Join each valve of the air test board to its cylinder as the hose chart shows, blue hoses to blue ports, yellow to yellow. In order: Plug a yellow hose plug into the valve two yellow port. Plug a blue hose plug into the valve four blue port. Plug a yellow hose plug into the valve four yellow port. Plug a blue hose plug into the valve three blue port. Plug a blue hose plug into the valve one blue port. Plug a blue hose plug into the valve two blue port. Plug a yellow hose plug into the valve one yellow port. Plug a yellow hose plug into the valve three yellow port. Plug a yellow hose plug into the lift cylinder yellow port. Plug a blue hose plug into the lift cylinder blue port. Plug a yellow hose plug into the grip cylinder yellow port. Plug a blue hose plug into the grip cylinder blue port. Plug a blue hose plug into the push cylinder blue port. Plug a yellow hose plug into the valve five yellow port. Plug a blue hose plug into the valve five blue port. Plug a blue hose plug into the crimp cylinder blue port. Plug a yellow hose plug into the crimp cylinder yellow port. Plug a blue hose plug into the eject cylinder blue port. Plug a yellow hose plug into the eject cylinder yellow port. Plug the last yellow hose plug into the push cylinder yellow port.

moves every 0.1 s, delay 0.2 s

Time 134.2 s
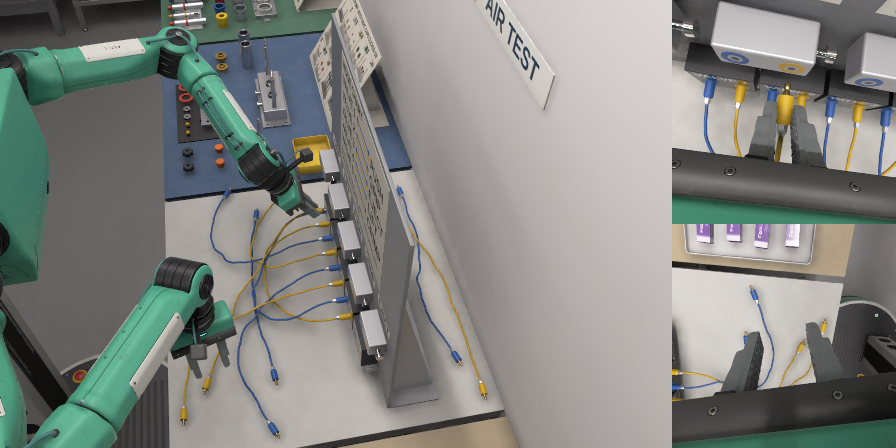C550 R446763383508599485410501456040e407700306 L489798509556582511520500402014e402729574

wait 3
L501500502
L503500502501500499500
L505499502
L505498501500500500500
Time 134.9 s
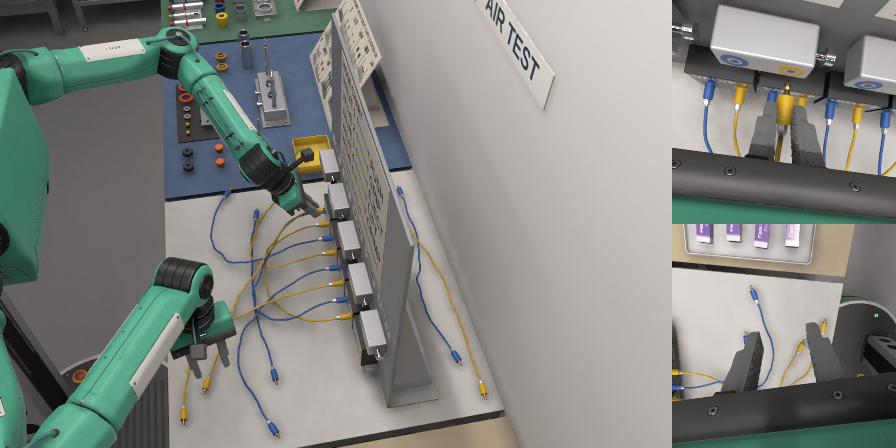C550 R446763383508599485410501456040e407700306 L489798509556582511520500402014e402729574

L504498501
L504499501
L504499501
L504499502
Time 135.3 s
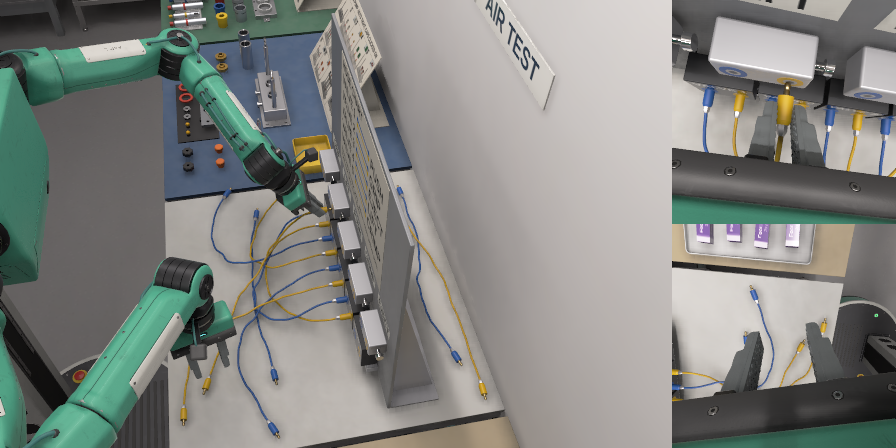C550 R446763383508599485410501456040e407700306 L492798510556582511520500402014e403729573

L503499502
hold
hold
hold
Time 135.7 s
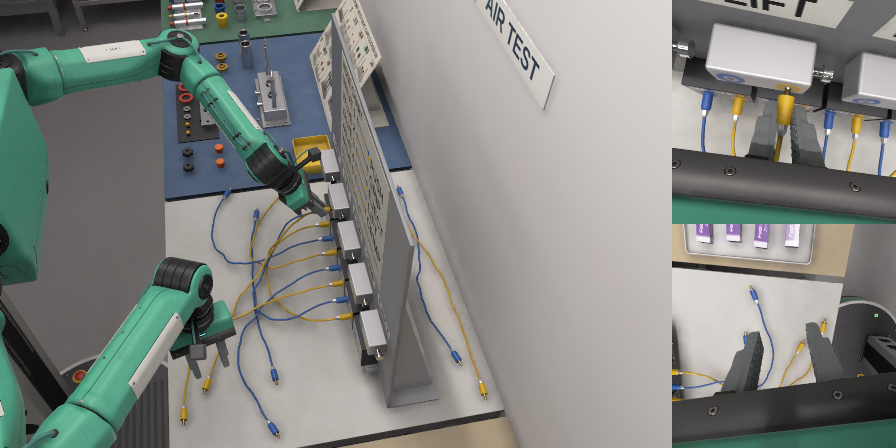C550 R446763383508599485410501456040e407700306 L493798510556582511520500402013e404729572

L502499502
L505499502
L507499502
L508499502
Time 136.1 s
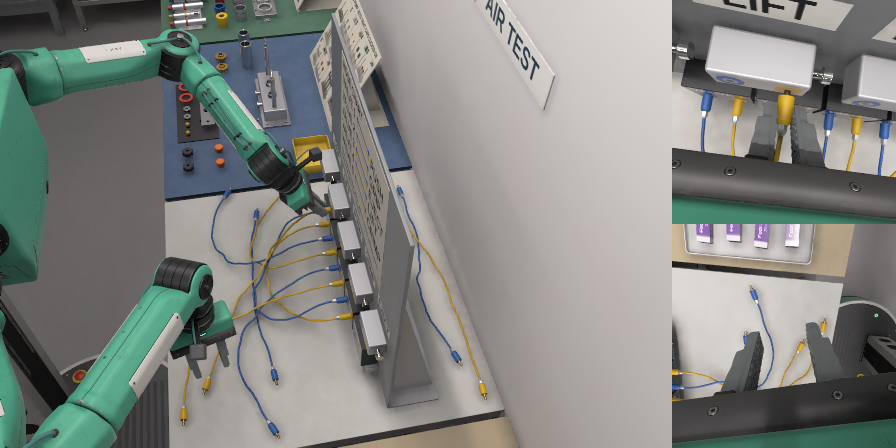C550 R446763383508599485410501456040e407700306 L494798510556582511520500402013e404729572

L509499503
L509498503
L508498503
hold
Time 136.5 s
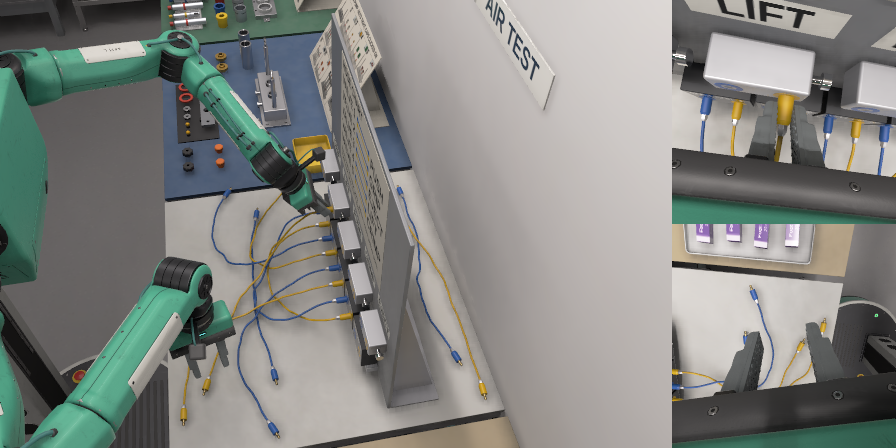C550 R446763383508599485410501456040e407700306 L495798510555583511520500402013e405729571

L505499502e502497499
L503499502
L500499501
L498499501
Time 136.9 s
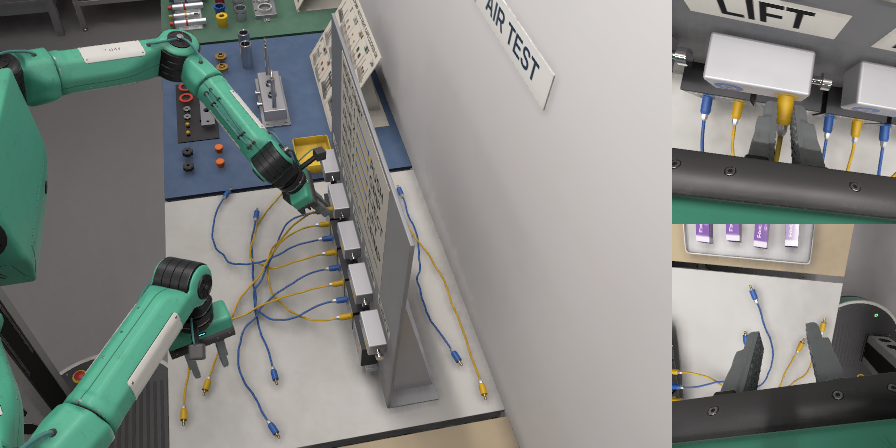C550 R446763383508599485410501456040e407700306 L495798510555583511520500402013e405728571

L498499500
L498499500
hold
hold
